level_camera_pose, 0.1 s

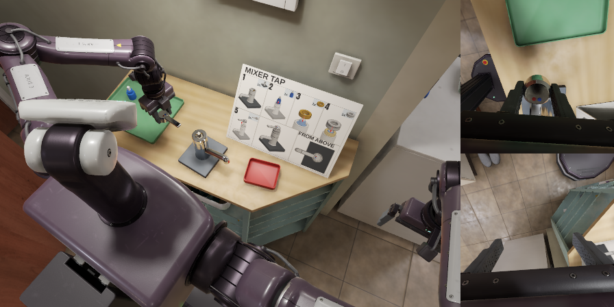R 396 726 180, 0 100 0, -84 0 55, 110. L -253 877 639, 0 100 -1, 66 1 75, 41. Base. Camera 1052, -2 88 48, 100 2 0
R599681295500600500416500555110 L437719410500600499566501575041 B500500500

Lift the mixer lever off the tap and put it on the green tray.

L426725416500600500570500572029
